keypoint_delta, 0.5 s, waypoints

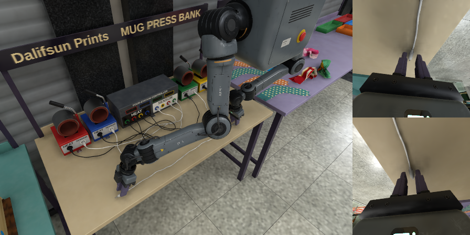R 357 900 985, 21 96 16, -61 0 79, 24. L -240 898 524, -28 93 -22, 61 0 -79, 24. Base. Camera 1730, 0 66 75, 100 0 0

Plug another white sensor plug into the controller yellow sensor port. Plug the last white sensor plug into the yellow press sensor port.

R498512500500500500500500500 L499514500498500500498500500 B500500500
